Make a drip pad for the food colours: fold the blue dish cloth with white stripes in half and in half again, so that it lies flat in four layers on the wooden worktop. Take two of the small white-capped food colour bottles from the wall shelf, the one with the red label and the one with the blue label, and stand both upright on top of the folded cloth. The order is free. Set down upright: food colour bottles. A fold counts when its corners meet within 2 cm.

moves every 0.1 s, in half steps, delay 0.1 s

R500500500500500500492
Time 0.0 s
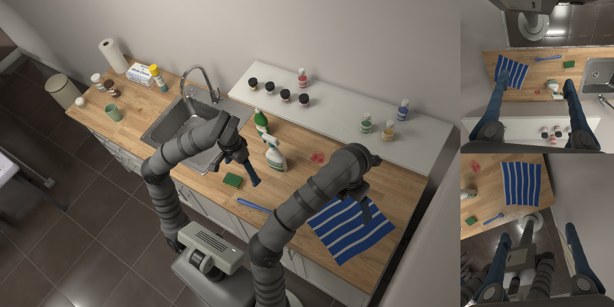C553 R529759372500600500568500426124e467740338 L450759413500600500432500574124e378737413

R506500501499496498500 L510514503500506500500
R512500503499488496478 L524536505500516500500
R524498510499478491500 L541562510500528500500
R536496516498468484475e504512529 L554578513500536500496
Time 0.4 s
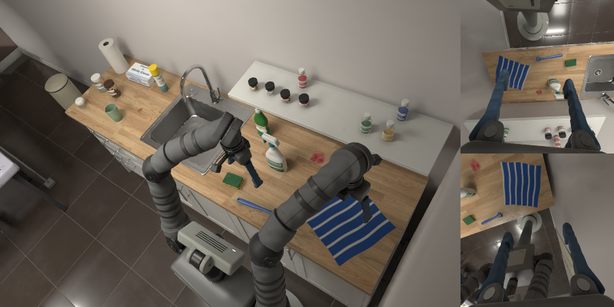C553 R532759373504600500574497433097e468740339 L454767414500600500441500581120e380739418

R543494518499462481500e505516534 L559586514500540500500
R546494523498462480485e504516536 L559590514499542498500
R549492527499462478500e507514530 L559590514499542498500
R551490530498462477485 L561590513499542498500
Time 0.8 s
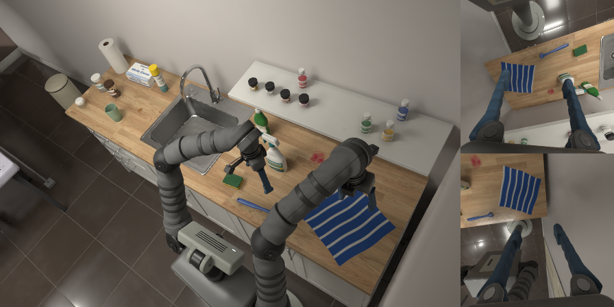C553 R539758377514599501586488450074e470743345 L464781417500600500461500592120e387745429

R555488532498464474500 L561590513500542500500
R556486533500464473485 L561590513500542500497
R557482538500466473500 L559590514499542498500
R558478540499466471488 L561590516499542498495
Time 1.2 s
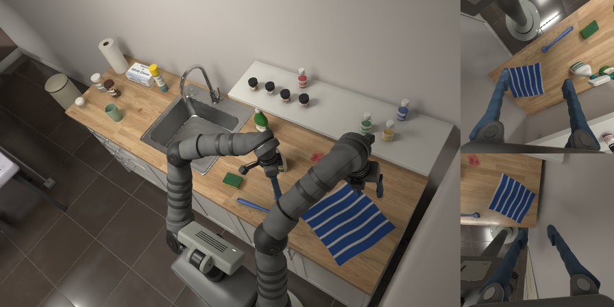C553 R550755384531595505592472473040e472744348 L476799419499600500490500600119e396752436

R560476543499468468500e510502503 L561592516499542498500
R560474543499468468500e505504504 L562590514502542499500
R559470544500470466500 L561590513500542497500
R560468546500472466500 L561590513500542497500
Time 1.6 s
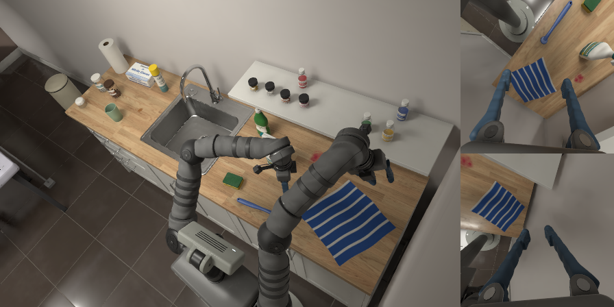C553 R560751390545589511589456489034e474746349 L486814422499600500514500599115e406760441

R560464546499472464500 L559592514499540498500
R562460544498474462500 L559590514500540500497
R560456543496476461500 L559590514500538500500
R559454544496478461500 L558592515502538499496
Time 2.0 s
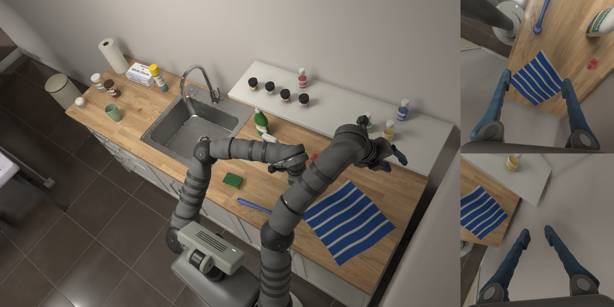C553 R571745398561577518578437504034e476747351 L497830424499600500539501592114e416769444

R555450542495478462500 L555594515500536497500
R552446539494480460500 L554594513500536497500
R551444537492482459500 L555594512500534497500
R549442537492484459500 L554594513502532499500
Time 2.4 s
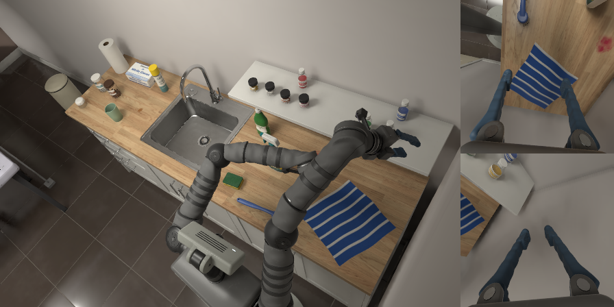C553 R581734407577559525557420518034e479748352 L508850427500600500560500580111e426779445

R546440536492484459500 L554594513500530500500
R543438533491486457500 L554596513500530500500
R539436534491486457500 L554596513500528497500
R532434531490488458500 L551596513500528497500
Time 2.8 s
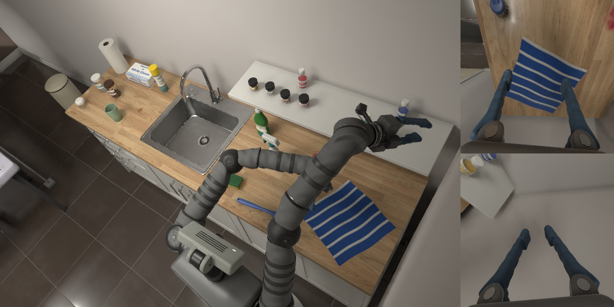C553 R589723413587540529533409527034e481750354 L518867429499600500574501567111e436791444

R529434531490488458500 L549596514500526497500
R528436529488490457500 L549596514502526499500
R523434528488490457500 L545592512502524499500
R517434530487492458500 L541582510502520499500
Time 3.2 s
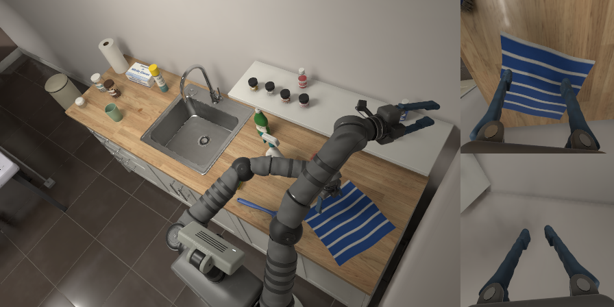C553 R593713417592522532510407534034e482751356 L526882432499600500583501556111e444804440

R511434529487492458500 L530560508500514497500
R509436530485492459500
R502436530484492457500 L504510502
R499436530484494457500 L502500499
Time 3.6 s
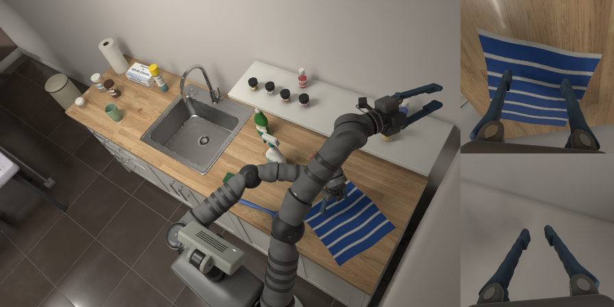C553 R595701422593501536484411543034e484753357 L529890432500600500586500550111e447810437

R495440534484494457500
R490442534485494459500
R488450531488494462500
R487458527489494468500
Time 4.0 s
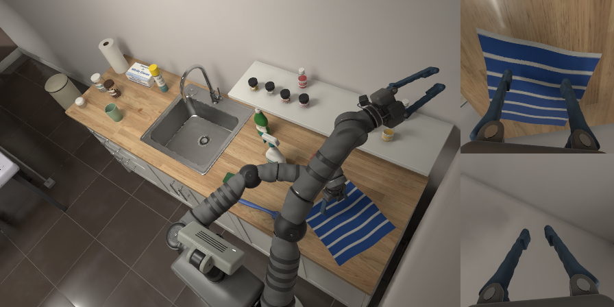C553 R593691428590481540462422550034e485755359 L529890432500600500586500550111e447810437

R490472520492496479500
R495486511
hold
hold
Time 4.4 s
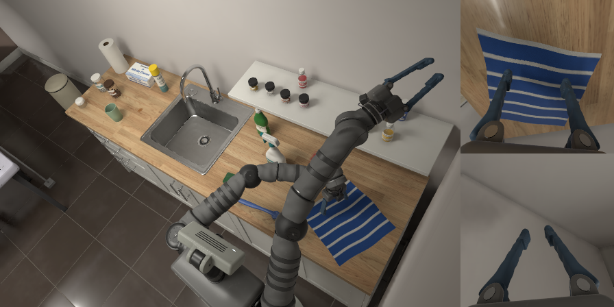C553 R592687431587474542454428552034e486755359 L529890432500600500586500550111e447810437

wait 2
R500498497499500498500
R503492493495504494500
R506484488489508485500
R510476483484512477500
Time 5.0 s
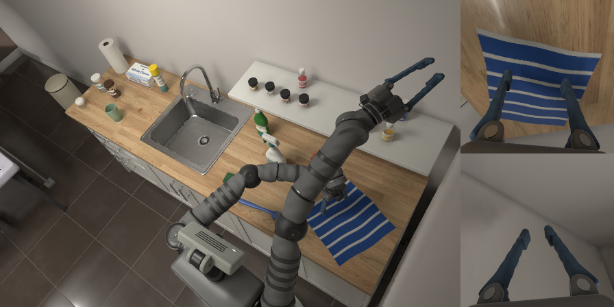C553 R593686430587472541452431555034e486755360 L529890432500600500586500550111e447810437

R511466475476516470500
R509458469470520462500
R507450468463526455500
R502446469457530450500
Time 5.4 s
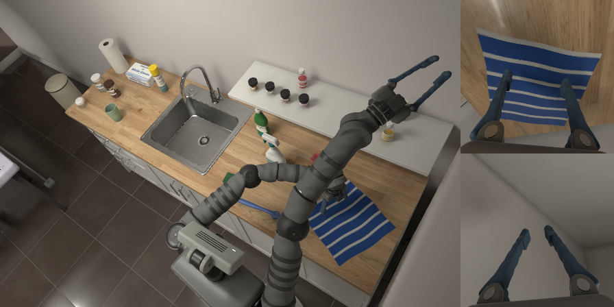C553 R594680425585462538447450568034e488756360 L529890432500600500586500550111e447810437

R496440474449536443500
R485438479443540438500
R473440490435544431500
R464446504427546427500
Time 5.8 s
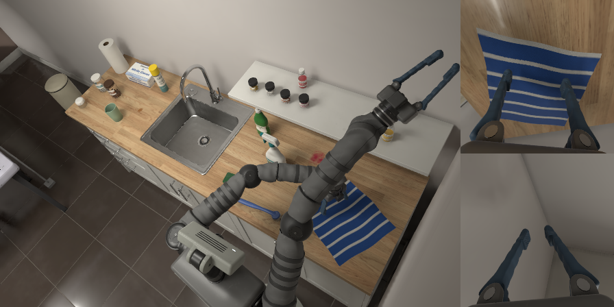C553 R592668421574443535459502591034e491758361 L529890432500600500586500550111e447810437

R454452518421550424500e518520514
R449466535416554420500e521520512
R443482551409558418500e519522513
R443504568404558414500
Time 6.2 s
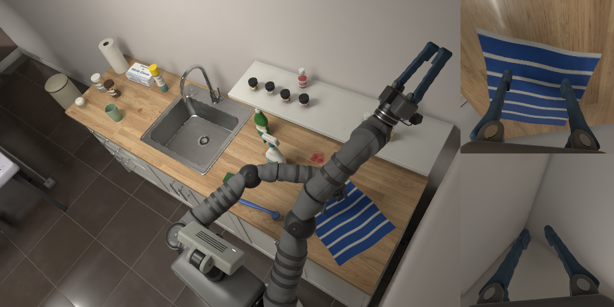C553 R585661425558432545497553585034e494762363 L529890432500600500586500550111e447810437

R445528584398560413500
R452554594394560411500
R461578597389558410500
R475602595386558410500e519528516
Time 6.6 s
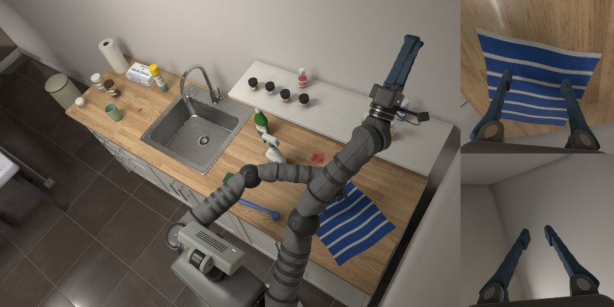C553 R574669442543444571565574518034e496766367 L529890432500600500586500550111e447810437

R490624586382556412500e517530517
R505644575379554414500e516532518
R517652557377550418500e513530518
R527656535378548423500e512528516
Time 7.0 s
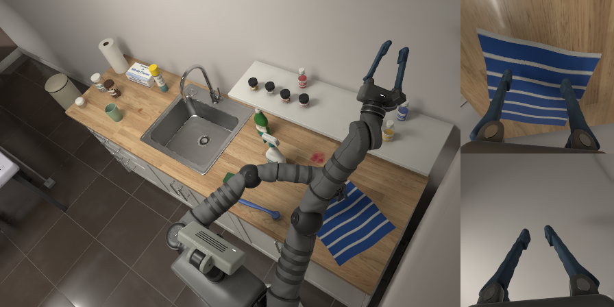C553 R574693456550479584587516453034e499772370 L529890432500600500586500550111e447810437

R537656513377546428500e510528517
R540648491376542434500e509528516
R542636470378540440500e508528514
R539622452381540448500e508526514
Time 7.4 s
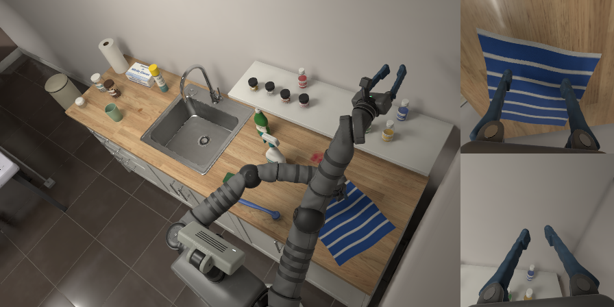C553 R580718457568510573566448446034e500779374 L529890432500600500586500550111e447810437

R534604441386540454500e505526514
R525586432392538460500e504526512
R519568427399536466500e502524513
R511554426406536472500e501522512
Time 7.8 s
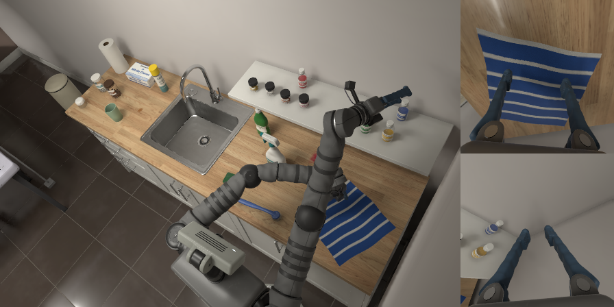C553 R585736446588527539534407488034e501785377 L529890432500600500586500550111e447810437

R501538430415534478500e500520510
R495526435423532482500e500518510
R491518443432530485500e500516507
R487512451442528488500e500514507
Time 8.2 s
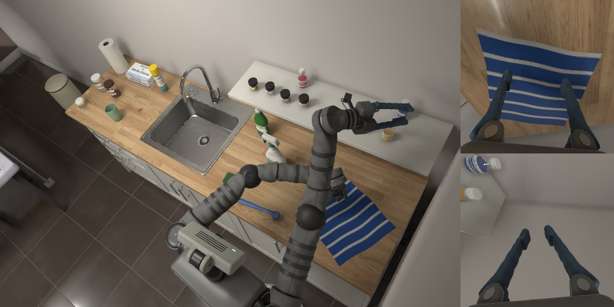C553 R585743433597524502522410537034e502790380 L529890432500600500586500550111e447810437

R484508460451524491500
R484504467461520494500
R485500476472516495500
R490500483480512497500
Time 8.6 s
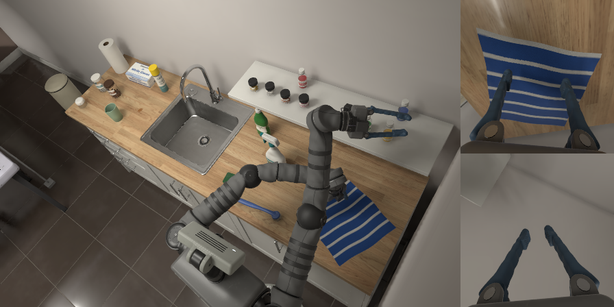C553 R583744427597518485523420555034e502792381 L529890432500600500586500550111e447810437

R494502492489506498500
hold
hold
hold
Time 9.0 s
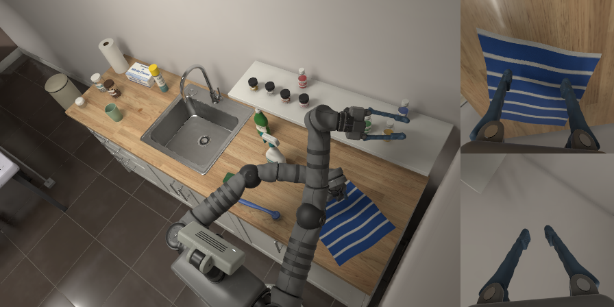C553 R582744425597515480524424560034e501793381 L529890432500600500586500550111e447810437

hold
R500496503
R499490508499496498500
R494478516498490497500e505492494
R490466527495482494500e509490491
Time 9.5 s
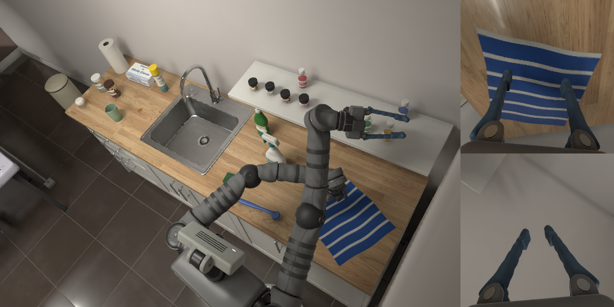C553 R581742427598514483521424561034e501792381 L529890432500600500586500550111e447810437

R484452539491476491500e506482488
R476442552489470488500e503476488
R468434562485466486500e504472485
R460430571481460484500e506470481
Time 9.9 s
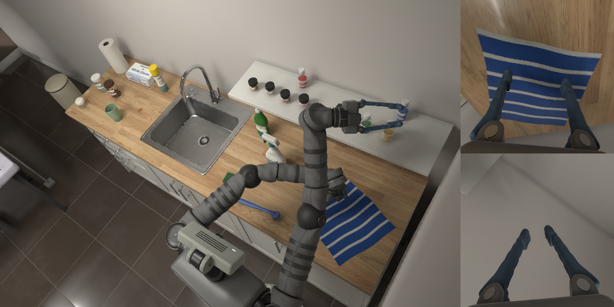C553 R578733435600507498507427568034e502787378 L529890432500600500586500550111e447810437

R451428579477456482500e506468478
R442430586473454480500e510466476
R435436591469452478500e510464473
R430446595465452476500e512464469
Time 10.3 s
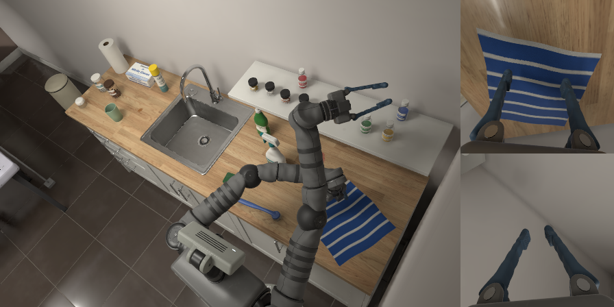C553 R568720450597497524479440577034e502781375 L529890432500600500586500550111e447810437

R431460592462452475500e513464466
R433478588461454476500e516462464
R440494580458456479500e516462461
R448508572459458480500e515462459
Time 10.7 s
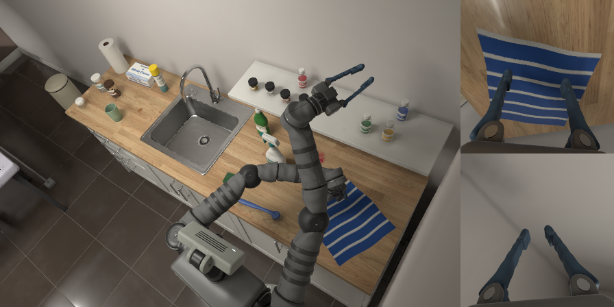C553 R556715465586492550451464579034e503774369 L529890432500600500586500550111e447810437

R460520561458462483500e514462458
R473528549462466485500e514464455
R485534538465470489500e513464456
R499538526470474492500e513468456
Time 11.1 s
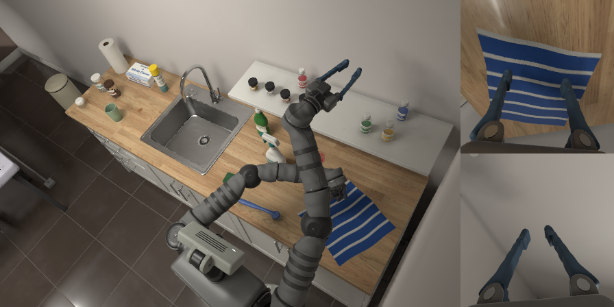C553 R550719475574498567433489573034e505767362 L529890432500600500586500550111e447810437

R508538514472476495500e512470459
R516534506477480499500e511474460
R520528498483484500500e509476464
R523524494486488501500e507480468
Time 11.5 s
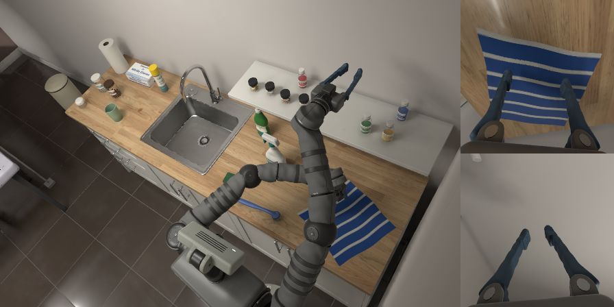C553 R553726477564507576424501565034e507762355 L529890432500600500586500550111e447810437

R523520491488490501500e506484474
R522514489491492501500e505488479
R517510493e504490485
R511504495e502494489
